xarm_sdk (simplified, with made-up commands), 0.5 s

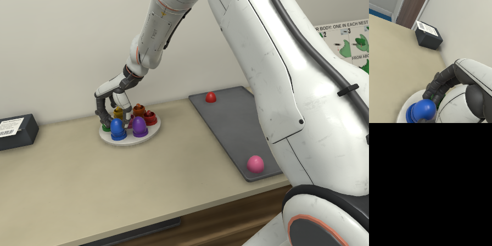R 776 13 72, 3 5 -100, 82 57 5, 37, tips 21 34 177, 34 93 178, 9 92 178, -14 61 79, -31 59 72. Base. Camera 42 215 521, 70 -47 -55, -59 -81 -6
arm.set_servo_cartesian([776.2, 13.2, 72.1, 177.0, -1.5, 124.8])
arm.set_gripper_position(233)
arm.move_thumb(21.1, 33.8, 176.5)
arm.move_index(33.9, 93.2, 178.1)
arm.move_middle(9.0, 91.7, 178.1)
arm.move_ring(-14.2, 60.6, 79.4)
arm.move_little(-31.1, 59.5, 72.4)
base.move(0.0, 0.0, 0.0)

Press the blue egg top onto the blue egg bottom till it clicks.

arm.set_servo_cartesian([774.7, 14.8, 60.6, 177.3, -1.9, 124.8])
arm.set_gripper_position(136)
arm.move_thumb(21.3, 42.2, 175.5)
arm.move_index(33.1, 87.6, 176.4)
arm.move_middle(9.0, 88.5, 176.9)
arm.move_ring(-14.9, 60.2, 79.5)
arm.move_little(-30.5, 59.4, 72.5)
